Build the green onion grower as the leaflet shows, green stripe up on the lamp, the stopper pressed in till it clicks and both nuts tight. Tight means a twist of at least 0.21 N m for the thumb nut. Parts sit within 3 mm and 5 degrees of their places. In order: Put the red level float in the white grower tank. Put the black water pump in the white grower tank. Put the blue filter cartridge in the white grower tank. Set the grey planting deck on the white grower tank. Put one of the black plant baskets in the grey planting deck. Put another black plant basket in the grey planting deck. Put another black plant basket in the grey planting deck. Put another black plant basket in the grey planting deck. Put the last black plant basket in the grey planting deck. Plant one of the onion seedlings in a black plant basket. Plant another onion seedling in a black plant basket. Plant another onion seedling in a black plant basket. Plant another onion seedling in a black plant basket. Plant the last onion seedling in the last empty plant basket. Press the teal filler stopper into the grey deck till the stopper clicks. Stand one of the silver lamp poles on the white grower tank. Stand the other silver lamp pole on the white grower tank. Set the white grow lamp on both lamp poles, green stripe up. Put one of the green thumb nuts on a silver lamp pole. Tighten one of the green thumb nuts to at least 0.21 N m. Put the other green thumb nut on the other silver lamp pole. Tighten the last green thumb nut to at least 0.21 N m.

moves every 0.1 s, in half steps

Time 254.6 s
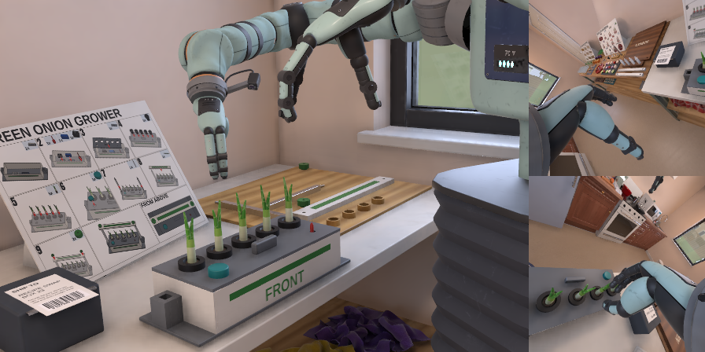C514 R479553486504600499497499400023t513522604i520557605m506558605e516500569 L514518405500600500593500537080t513510603i518411604m503410605e576502357

R505528605500520496500
R504526603500522496500
R504528603501522497500
R503528606501520497500
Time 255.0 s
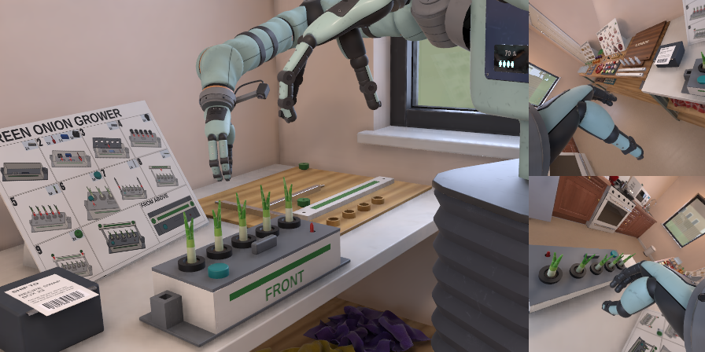C514 R479560510506600498481499402025t512521605i520558605m506559605e528497583 L514519405500600500593500537080t513510603i518411604m503410605e576502357

R503530606500520496500
R501530602501520497500
R501532602501522497500
R500532603501522497500
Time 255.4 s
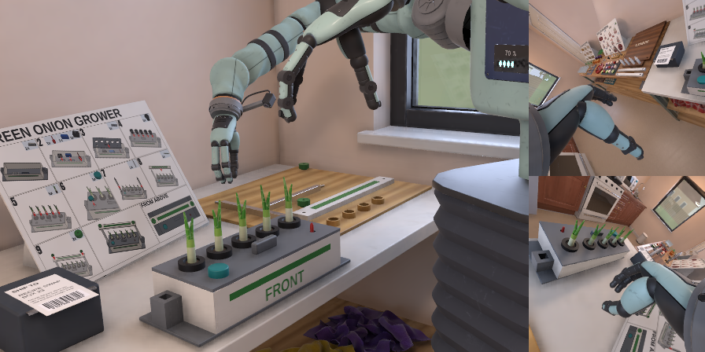C514 R479568533508600496465499406025t512521605i520558605m506559605e538493590 L514518405500600500593500537080t513510603i518411604m503410605e576502357

R500532603501520497500
R500532603499520498500
R499534601499522498500
R501534600499522498500
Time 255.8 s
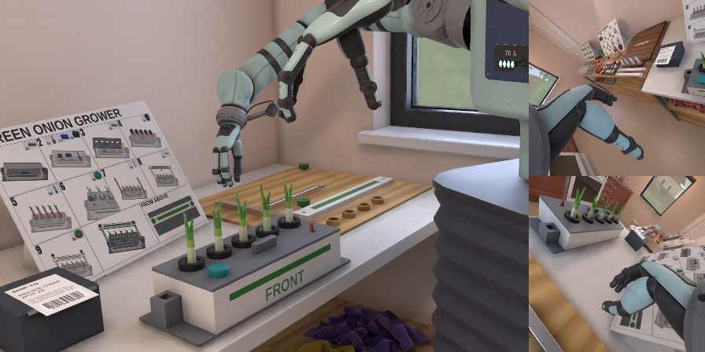C514 R479576556509599494450499413025t512521605i520558605m506559605e543493593 L514518405500600500593500537080t513510603i518411604m503410605e576502357

R504534597499522498500
R506536592501520497500
R505536581501518497500
R504532559500514500500
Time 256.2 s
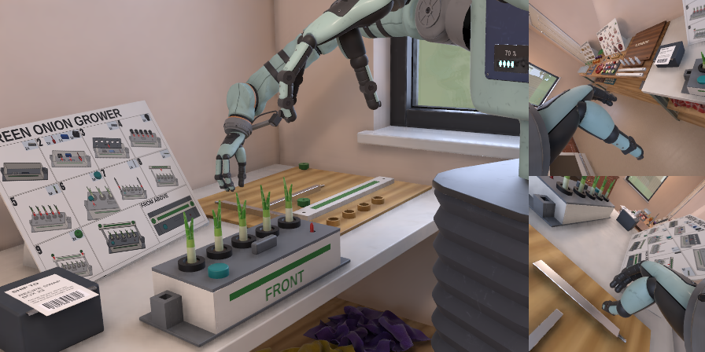C514 R479584577510599491437499422025t512521605i520558605m506559605e545499594 L514518405500600500593500537080t513510603i518411604m503410605e576502357

R503526531500510500500
R502514510
R503504501
hold
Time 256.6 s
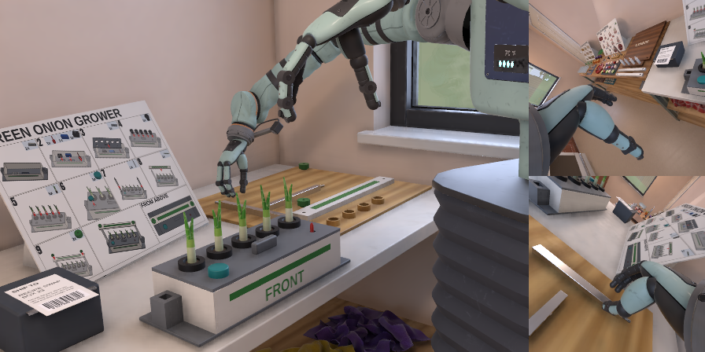C514 R479588581510599490434499425025t512521605i520558605m506559605e545503594 L514519405500600500593500537080t513510603i518411604m503410605e576502357

hold
hold
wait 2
R503494497
hold
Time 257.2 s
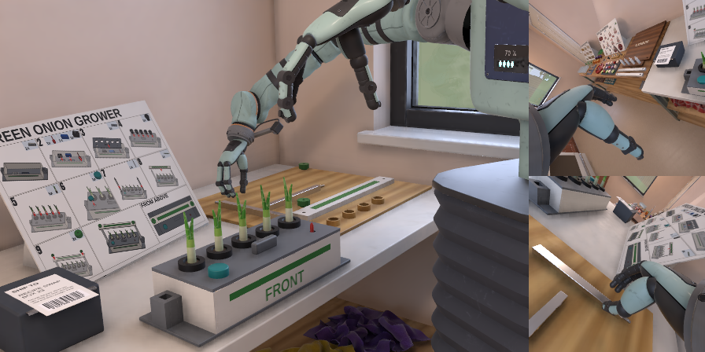C514 R479588581510599491434499425025t512521605i520558605m506559605e545503594 L514519405500600500593500537080t513510603i518411604m503410605e576502357

hold
R501500497
R500518496
R500534496
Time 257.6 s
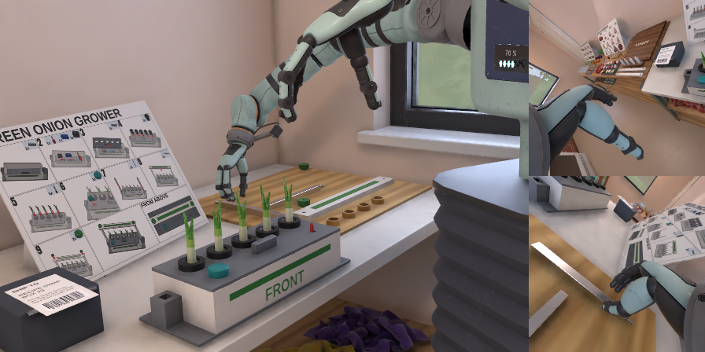C514 R479591580510599490434499425025t512521605i520558605m506559605e545504594 L514518405500600500593500537080t513510603i518411604m503410605e576502357

R501534497
R502526499503500501500
R504512498
hold
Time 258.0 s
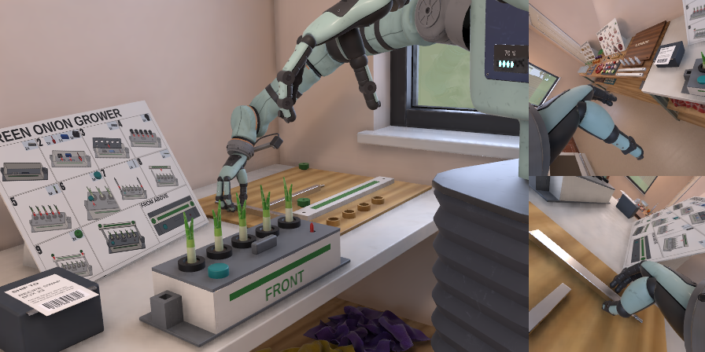C514 R479597580510599491434500425025t512521605i520558605m506558605e544510593 L514519405500600500593500537080t513510603i518411604m503410605e576502357

Rm500500501
hold
R502498499t500506500i500496500m500496500
Rm500495500
Ri500496500
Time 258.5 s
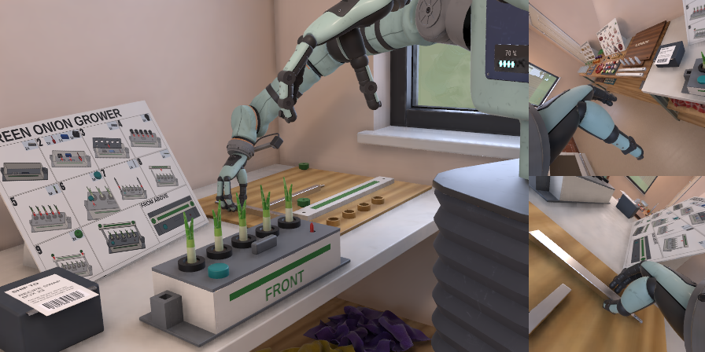C514 R479597580510599491434500425019t512524605i520555605m506556605e544510593 L514519405500600500593500537080t513510603i518411604m503410605e576502357

Rt500505500i500496500m500496500
Rt500505500i500496500m500496500
Rt500505500i500496500m500496500
Rt500500499i500501500m500498500
